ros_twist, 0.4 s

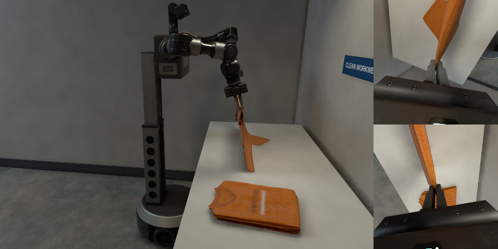R 492 -517 353, 29 0 -96, 96 0 29, 5. L 502 111 354, 30 0 -95, -95 0 -30, 6. Base. Camera 418 -1893 684, -14 94 -30, 99 15 -1

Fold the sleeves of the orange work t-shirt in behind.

right_twist: {linear: {x: -0.007, y: 0.001, z: 0.105}, angular: {x: 0.01, y: -0.08, z: 0.00}}
right_gripper: {position: 0.007}
left_twist: {linear: {x: -0.007, y: 0.001, z: 0.103}, angular: {x: 0.01, y: -0.05, z: 0.00}}
left_gripper: {position: 0.007}
cmd_vel: {linear: {x: 0.000, y: 0.000}, angular: {z: 0.000}}
